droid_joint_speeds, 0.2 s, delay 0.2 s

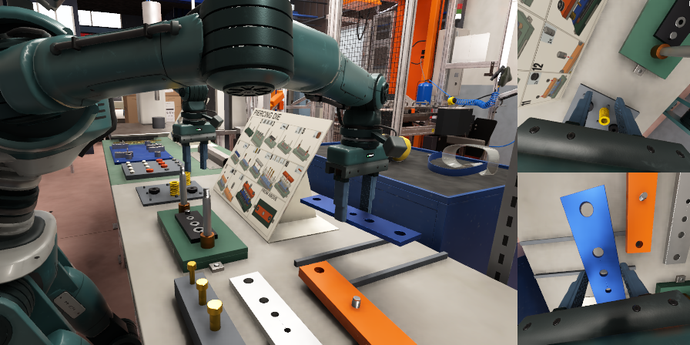R joints 102 49 -111 80 -80 80 -69, 533 -327 119, 0 0 -100, -99 -13 0, 56. L joints 106 41 -111 121 95 -75 3, 371 140 112, 0 0 -100, -96 -26 0, 39. Torso joints 420. Base. Camera 127 -758 337, 43 87 -25, 90 -44 1

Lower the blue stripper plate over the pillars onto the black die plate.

[0.39, 0.51, -0.10, 0.99, 0.01, 0.17, 0.53, 0.62, 0.01, 0.01, 0.01, 0.01, 0.01, -0.01, 0.00, 0.64, -0.005, 0.000, 0.000, 0.00]
